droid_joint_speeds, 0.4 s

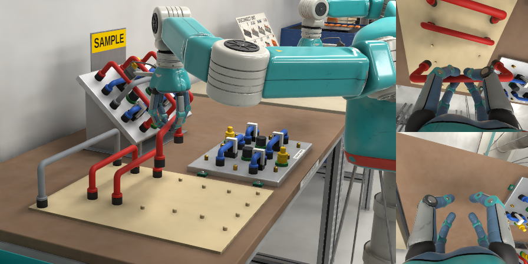R joints 64 94 -52 129 103 -89 -6, 337 -363 153, 0 0 -100, 54 84 0, 41, tips 0 -27 123, 27 0 124, 0 27 123, -27 0 123. L joints 69 69 -52 101 -88 100 16, 465 329 150, 0 0 -100, 85 -52 0, 14, tips 0 13 121, 13 0 121, 0 -14 121, -15 0 121. Torso joints 432. Base. Camera -67 1396 477, 38 -88 -27, -91 -41 3

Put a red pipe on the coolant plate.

[0.00, 0.00, 0.00, 0.00, 0.00, 0.00, 0.00, 0.67, 0.000, 0.000, 0.000, 0.000, 0.000, 0.000, 0.000, 0.000, 0.000, 0.000, 0.000, 0.000, 0.17, -0.35, -0.07, 0.16, -0.01, 0.06, 1.08, 1.00, 0.000, 0.000, 0.000, 0.000, 0.000, 0.000, 0.000, 0.000, 0.000, 0.000, 0.000, 0.000, 0.000, 0.000, 0.000, 0.000]
